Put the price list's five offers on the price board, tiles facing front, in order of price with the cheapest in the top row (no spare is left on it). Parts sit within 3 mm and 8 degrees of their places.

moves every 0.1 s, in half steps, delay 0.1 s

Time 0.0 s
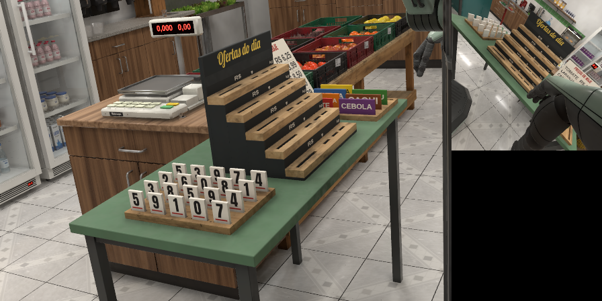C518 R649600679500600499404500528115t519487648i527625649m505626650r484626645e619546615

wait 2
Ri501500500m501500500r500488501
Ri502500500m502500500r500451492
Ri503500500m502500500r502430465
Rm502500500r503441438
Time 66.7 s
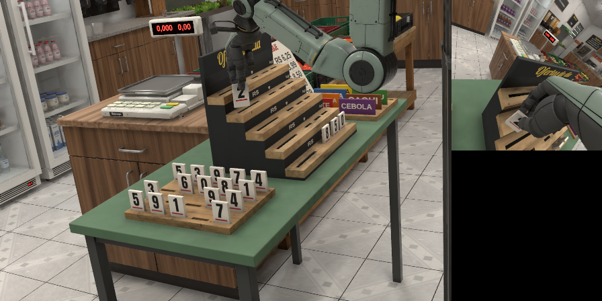C518 R502583650498600500475499597003t520546649i531569650m508568651r487551567e572568572

R569508545502476500500
R567514543502478500500
R567516543502478500500
R567518543502478500500
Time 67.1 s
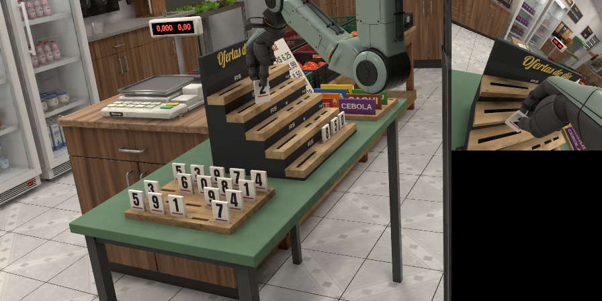C518 R517586660497600500458498591003t520546649i531569650m508568651r487551567e575568568

R565520544502478500500
R565522546502478500500
R567524549502478500500t501513496m499492496r500501500
R566528554500478500500
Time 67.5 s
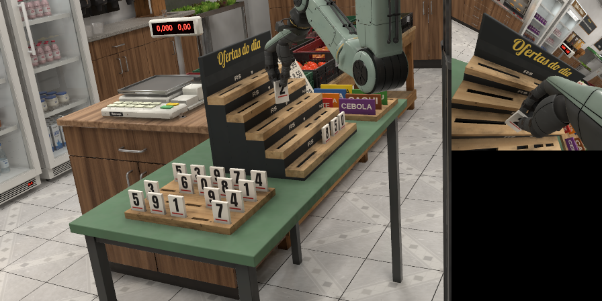C518 R531591670496600501443497582003t520546649i531569650m508568651r487551567e574568570

R564532558500476500500
R560534560502476500500
R558536560502478500500
R554534557500478500500
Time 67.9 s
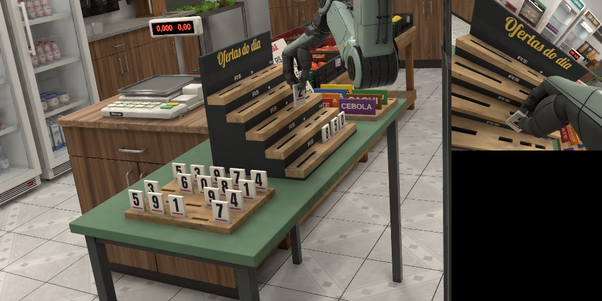C518 R545598683495600500429497570003t520546649i531569650m508567650r487552567e573567582

R547532551500480500500
R539532544502482500500
R528532535502484500500
R521530528500488500500
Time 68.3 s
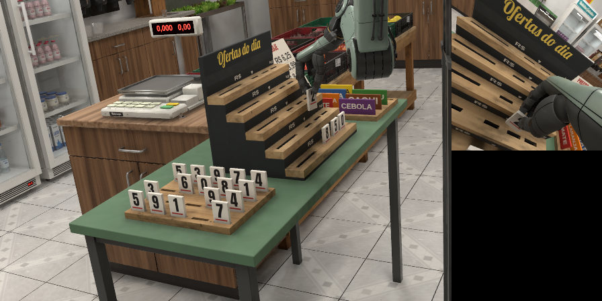C518 R553606693495600500420496559003t520546649i531569650m508567650r487552567e576565594

R514528521500490498500
R507524513502492500500
R505518506502496500500
R502510502500498500500
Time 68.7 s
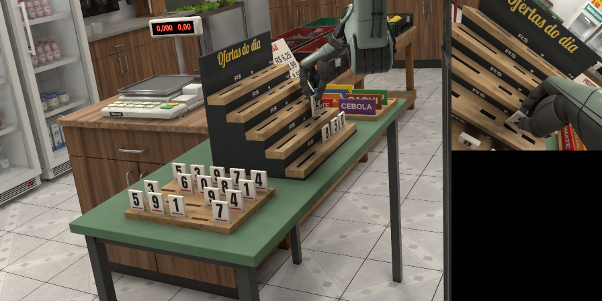C518 R555611696495600500416496554003t520546649i531569650m508567650r487552567e577564599

R500504500
hold
hold
R500502498502496498500
R498504498504490498500
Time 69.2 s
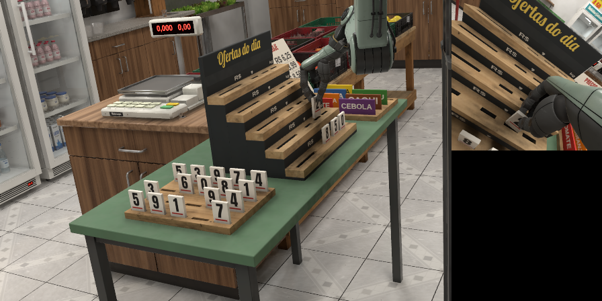C518 R555612697495600500416496553003t520546649i531569650m508567650r487552567e577564599

R498504498504490500500
R500502498504490500500
hold
hold
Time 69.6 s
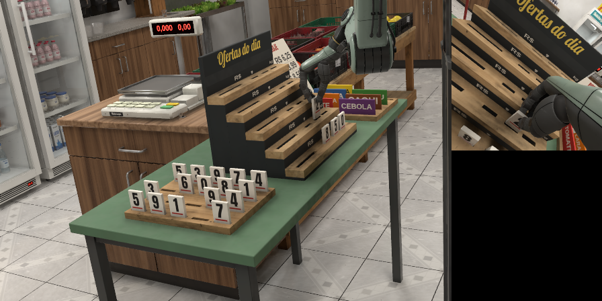C518 R555613696496600502412495547003t520546649i531569650m508567650r487552567e577564599

R500502500
R500502500498500500500
hold
R502502500
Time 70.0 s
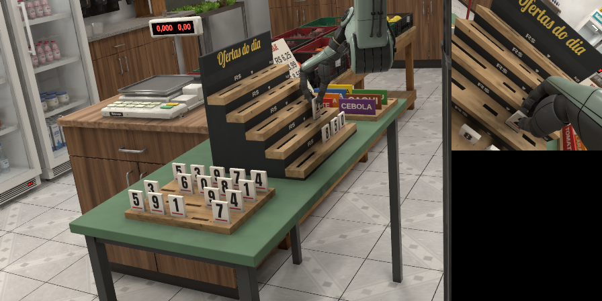C518 R555613696496600501412496547003t520546649i531569650m508567650r487552567e577564600

R502504500
R500506500
R498506500
R500506498
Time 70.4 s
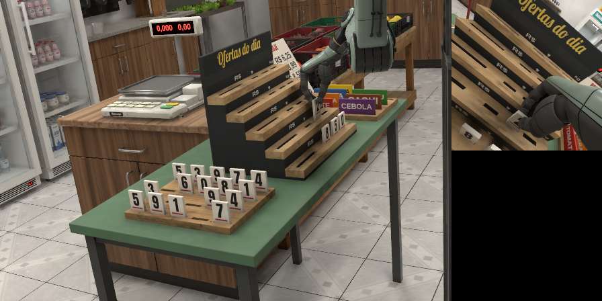C518 R555614696496600501412496547003t520546649i531569650m508567650r487552567e577564600

R500508498
hold
hold
hold
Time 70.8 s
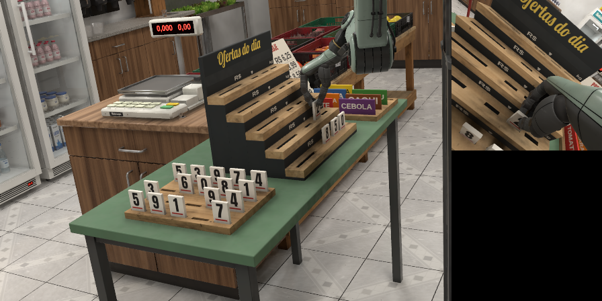C518 R555615696496600501412496547003t520546649i531569650m508567650r487552567e577564600

Rt500506498i499497499m500496498
Rt499500500i500499500m500499500
Rt500499500i500501500m500501500
hold
Rt500500499i500502500m500501500
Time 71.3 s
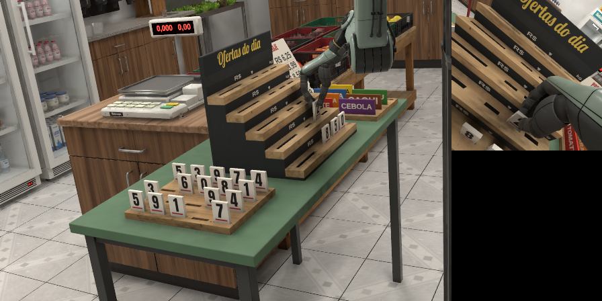C518 R555615696496600501412496547006t519544649i531569650m508568651r487552567e577564599

Rt500499500m500501500
Rt500497500i500503500m500503500
hold
Ri500501500r500498504
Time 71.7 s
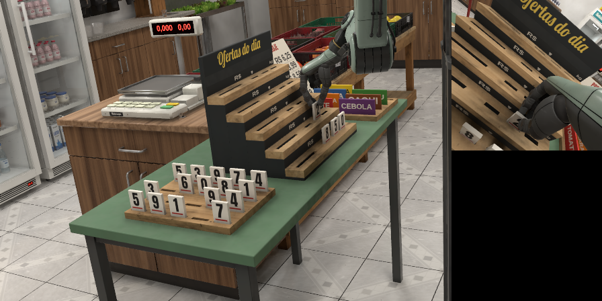C518 R555615696496600501412496547010t519542649i531572650m508571651r487552567e577564599

Ri500499500r500498506
R500498500
R500496500
R500490500i500499500r500499503
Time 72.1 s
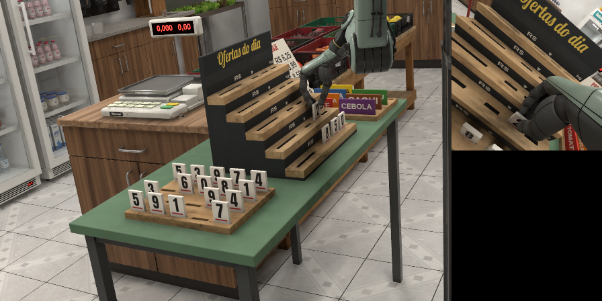C518 R555615696496600501412496547011t519541649i531572650m508572651r487550573e577564600

R502486498r500499504
R502482498r500499505
R502480498
R502484500r500500502
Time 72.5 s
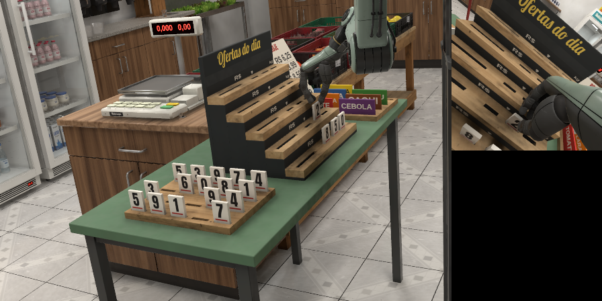C518 R556612696496600501412496547011t519541649i531571650m508572651r487548578e577564599

Rr500500501
Rr500500501
hold
hold
R498494496500502500500t500497500i500503500m500502500
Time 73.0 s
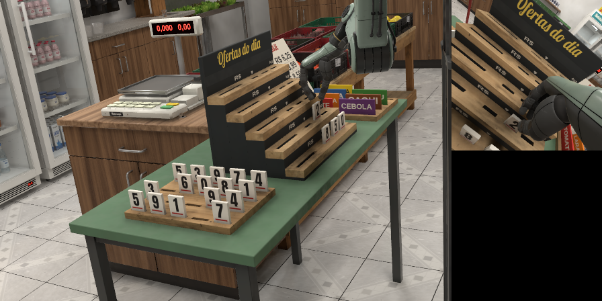C518 R556610696496600501412496547011t519541649i531571650m508572651r487548579e577564600

R493488493500504500500t500494500i500506500m500506500
R487486487500508500500t500492500i500508500m500508500
R478484482500512500500
R471482475500512500500
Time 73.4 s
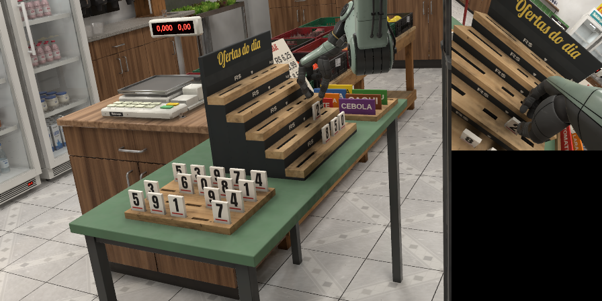C518 R554608694496600502414496551024t519534649i531578650m508578650r487548579e576565596

R465484469500514500500
R456484462500516500500m500500499
R447484455500518500500
R438482448500520500500
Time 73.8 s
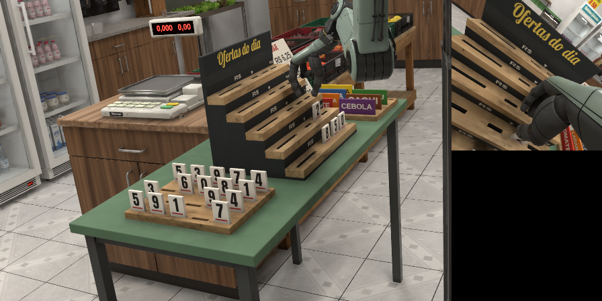C518 R545604687496600502420496560028t519533649i531579650m508580650r487548579e573567585

R434480442498520500500
R434480440498522500500
R436482442500524500500
R436484440500524502500
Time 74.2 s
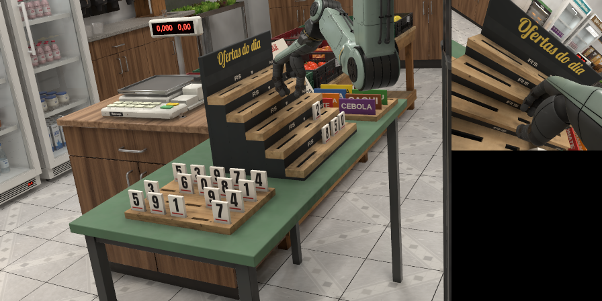C518 R531600674497600502432497573028t519533649i531579650m508580650r487548580e573568571

R436484440500524502500
R440484442500524500500
R444484443500522500500
R444484443498522502500
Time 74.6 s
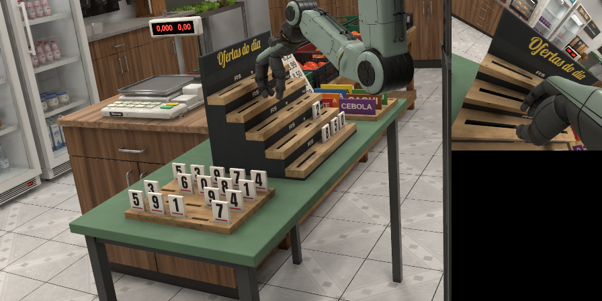C518 R518596661498600503447497585028t519533649i531579650m508580650r487548580e578567564

R444486443498522502500
R446488443498524502500
R448490443498524500500
R450492443498522500500
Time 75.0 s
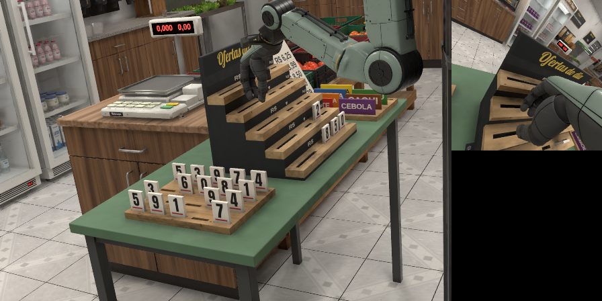C518 R506593648498600503463496593028t519533649i531579650m508580650r487548580e580567565

R448496445498524500500
R444500445498526500500
R438510446498528500500
R434520444498530500500
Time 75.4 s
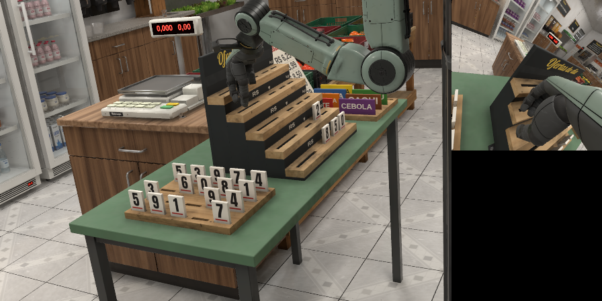C518 R494592636499600504482496598028t519533649i531579650m508580650r487548580e575568570

R432528447498532500500
R433536453496532500500
R432544461496530500500
R430548467496530500500
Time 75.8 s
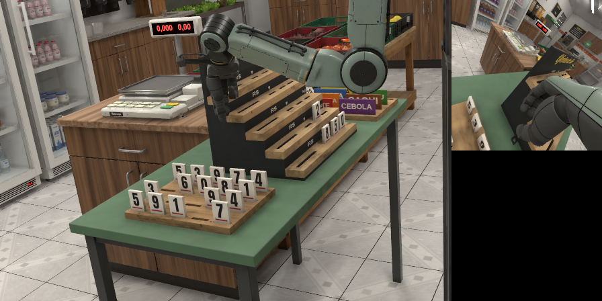C518 R480599625499600503506497600028t519533649i531579650m508580650r487548580e560567574

R432550467496530500500
R434550468496530500500
R441548470496528500500
R447546475496526500500
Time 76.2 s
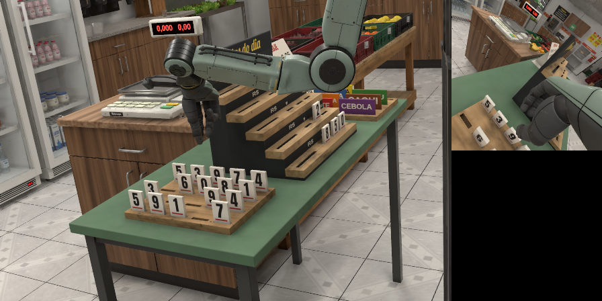C518 R465611617500600502529498596028t519533649i531579650m508580650r487548580e542563575

R456546482498524502500
R464544486498520502500
R475538490498516502500
R483532494498514500500
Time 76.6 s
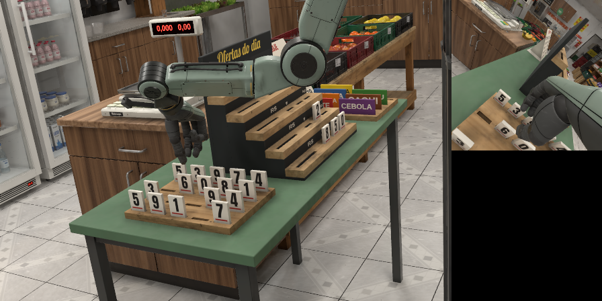C518 R456621613500600501545500589028t519533649i531579650m508580650r487548580e530558575

R491526495498510500500
R496518496500506502500
R500510498
R500504500
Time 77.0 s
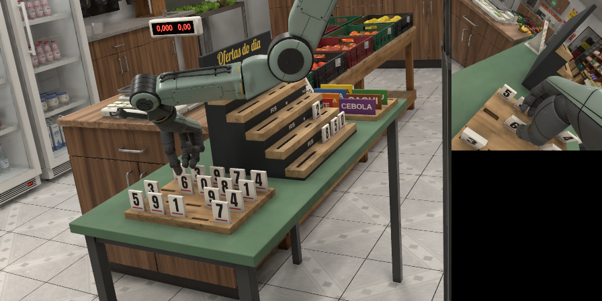C518 R454626612499600500551500586028t519533649i531579650m508580650r487548580e526556575

hold
hold
hold
R500504500
R500508500
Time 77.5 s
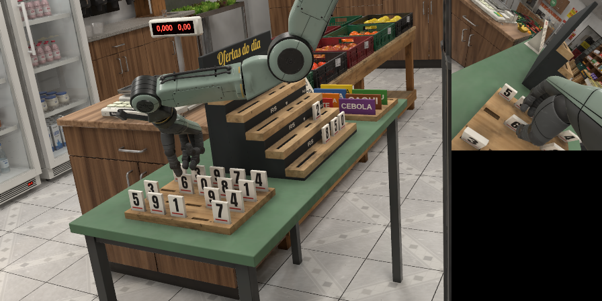C518 R454627612499600500551500586028t519533649i531579650m508580650r487548580e526556576

R498512500500502498500
R498514500502502498500
R498516500
R500516498502500500500
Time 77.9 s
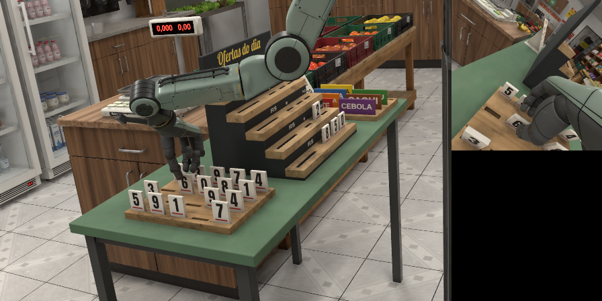C518 R454629612500600501552499585028t519533649i531579650m508580650r487548580e525555576

R500512498
R500508500
R500504500500500498500
R500502500
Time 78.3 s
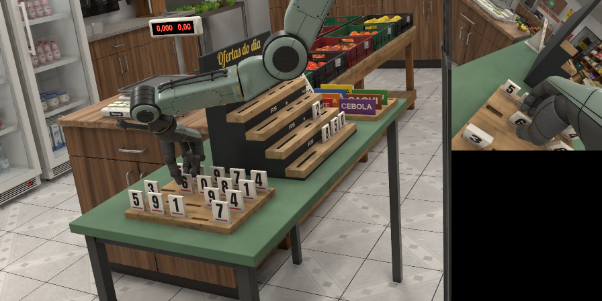C518 R454632612501600502552498585028t519533649i531579650m508580650r487548580e523555575

hold
hold
Rt500503500i500498500m500499500
Rt500506500i500494500m500496500
Rt500506500
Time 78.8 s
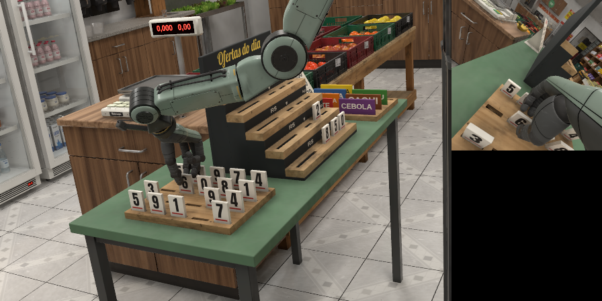C518 R454632612501600502552498585026t519534649i531578650m508579650r487548580e523555575

Rt500506500i500494500m500496500
Rt500505500i500494500m500496500
Rt500505500i500494500m500496501
Rt500505499i500494499m500495500
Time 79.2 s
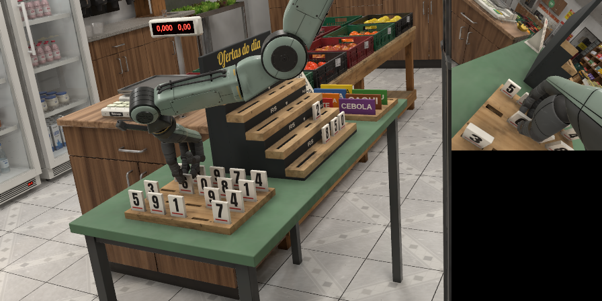C518 R454632612501600502552498585012t519541649i531570650m508574650r487548580e523555575

Rt500505500i500494500m500495500
Rt500501500i500499500m500494500
Rm500495500
Rt500504499i499496499m500499499
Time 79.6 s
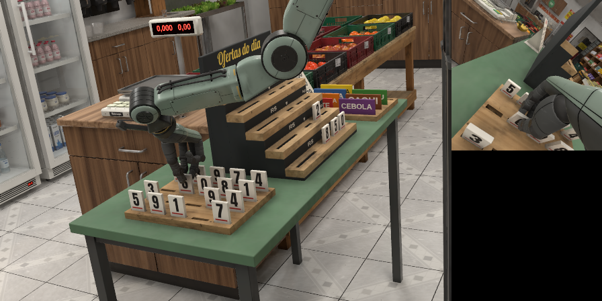C518 R454632612501600502552498585005t519543650i531567651m508568651r487548580e523555575

Rt501509497i499494498m500499498r500500499
Rt501514496i499492498m500497498r500500496
Rt501516495i498492497m500495497
Rr500500496
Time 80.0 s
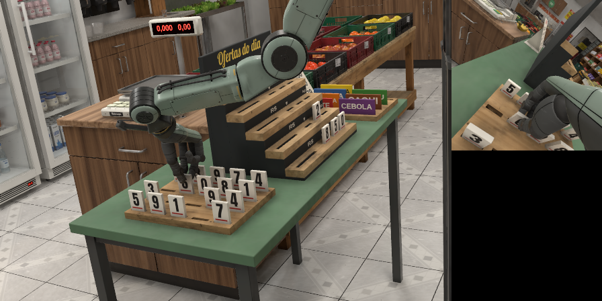C518 R454632612501600502552498585003t519545649i531566651m508568650r487548577e523555575

Ri498491497m499494498r500500497
Rt502514496r500500497
Rr500501497
hold
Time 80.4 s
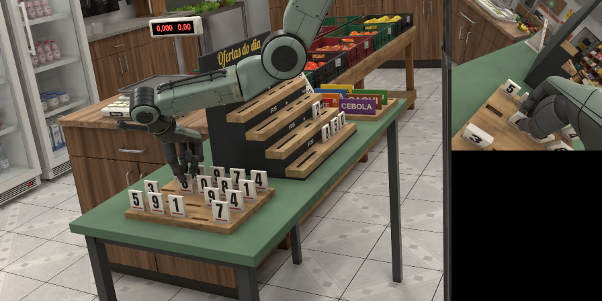C518 R454632612501600502552498585003t519545649i531566651m508568650r487548573e523555575

R500494500m500495497r500501497
R500488500
R500486500r500501497
R502484500
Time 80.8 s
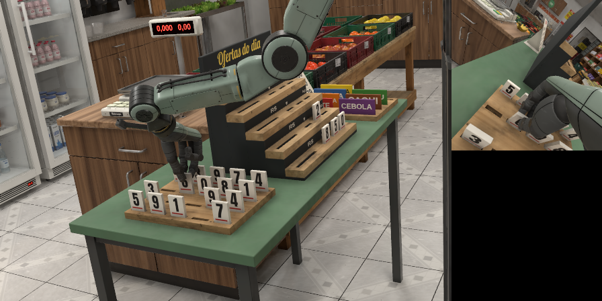C518 R454630612501600502552498585003t519545649i531566651m508568649r487550570e524555575

R504478500500498500500
R504470504500494500500r500501499
R511466509500488500500
R520460514500484500500
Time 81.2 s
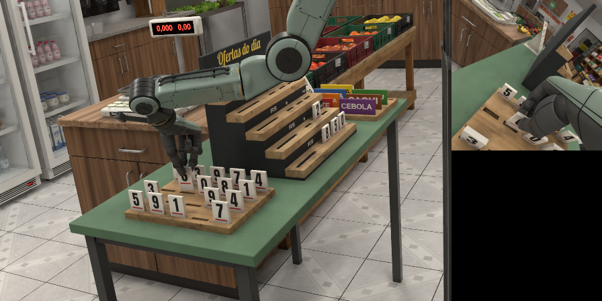C518 R455625612501600502549498587003t519545649i531566651m508568650r487551568e528557575

R532456517500480500500
R540454520500476500500
R553456527500474500500
R563456530498470500500
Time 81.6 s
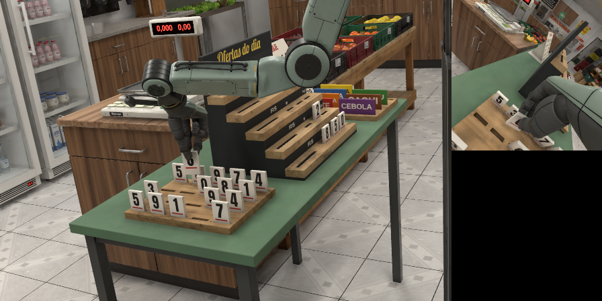C518 R462615617500600501534499594003t519545649i531566651m508568650r487551567e542563575

R572456533498468500500
R576458532500468500500
R577462528500468500500
R579466528498468498500
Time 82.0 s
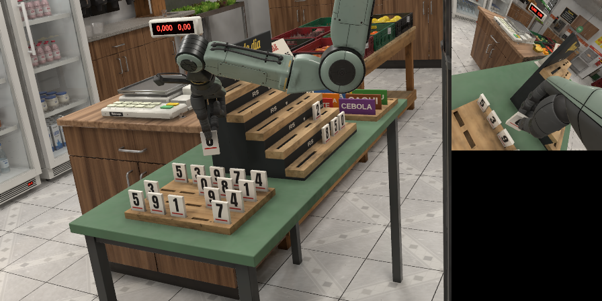C518 R478605624500600500511500599003t519545649i531566651m508568650r487551567e562567574

R577472530498466498500
R574476535500466500500
R573476541500468500500
R569476547500470500500
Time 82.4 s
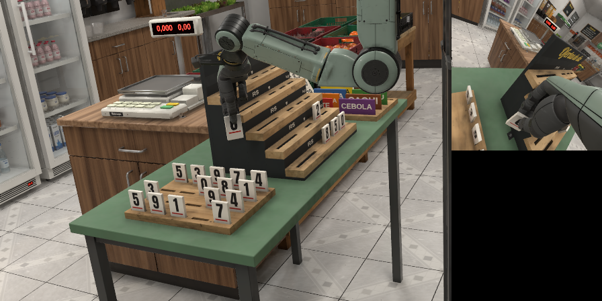C518 R494599631500600498485502599003t519545649i531566651m508568650r487551567e579568569

R563480550500472498500
R555484551500474498500
R551488551502474500500
R553494549502476500500
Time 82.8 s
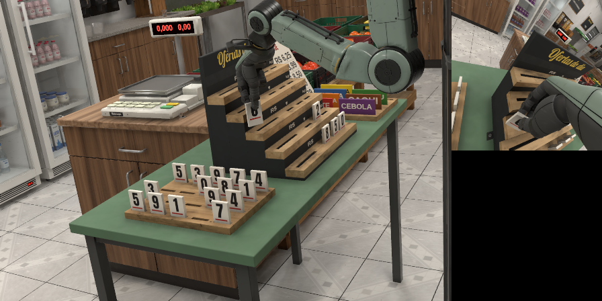C518 R508595642501600497464503593003t519545649i531566651m508568650r487551567e582567563

R555498547502478500500
R555502545502478500500
R555506545502476500500
R557510546502476502500
